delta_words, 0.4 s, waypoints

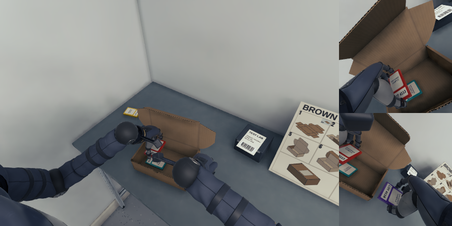R 41 663 370, 0 100 0, 49 0 87, 30, tips 16 19 125, 17 83 126, 7 45 63, -10 43 56, -22 42 51. L -119 695 525, 0 100 0, -45 0 -89, 56, tips 15 0 125, 15 -96 126, 6 -45 63, -10 -43 56, -22 -42 51. Base. Camera 1655, -6 69 72, 100 9 0

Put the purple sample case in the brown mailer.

R left 1 close 15t505546482i504451483m500500500r500500500l500500500 L left 2 down 59 away 1 tipaway 0 close 15t502459496i503542497m500500500r500501500l501500500 B500500500
